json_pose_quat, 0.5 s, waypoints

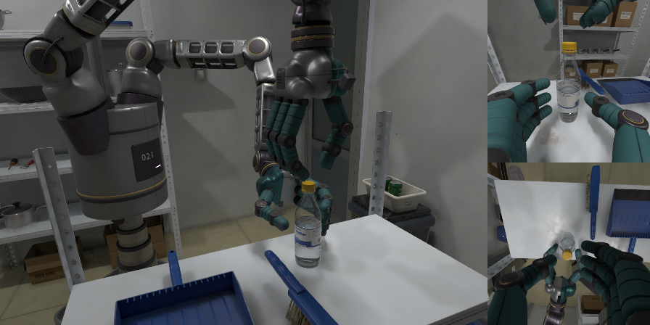R 840 -188 274, 0 1 -100, -68 -73 0, 55, tips 0 -43 232, 37 41 234, 0 41 234, -37 41 234. L 808 -142 99, 60 -79 -16, -79 -61 1, 79, tips 0 52 231, 37 -55 234, 0 -55 234, -37 -55 234. Camera 994 -821 471, -43 85 -29, 90 44 -5
{"right": {"position": [0.840, -0.188, 0.274], "rotation": [0.004, -0.931, 0.365, 0.002], "gripper": 0.055, "thumb": [0.000, -0.043, 0.232], "index": [0.037, 0.041, 0.234], "middle": [0.000, 0.041, 0.234], "ring": [-0.037, 0.041, 0.234]}, "left": {"position": [0.808, -0.142, 0.099], "rotation": [0.290, 0.684, -0.335, 0.579], "gripper": 0.079, "thumb": [0.000, 0.052, 0.231], "index": [0.037, -0.055, 0.234], "middle": [0.000, -0.055, 0.234], "ring": [-0.037, -0.055, 0.234]}}

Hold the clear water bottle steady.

{"right": {"position": [0.840, -0.190, 0.259], "rotation": [0.002, -0.860, 0.511, 0.000], "gripper": 0.056, "thumb": [0.000, -0.044, 0.232], "index": [0.037, 0.041, 0.235], "middle": [0.000, 0.041, 0.235]}, "left": {"position": [0.827, -0.168, 0.093], "rotation": [0.284, 0.688, -0.334, 0.579], "gripper": 0.092, "thumb": [0.000, 0.061, 0.232], "index": [0.037, -0.059, 0.235], "middle": [0.000, -0.059, 0.235], "ring": [-0.037, -0.059, 0.235]}}
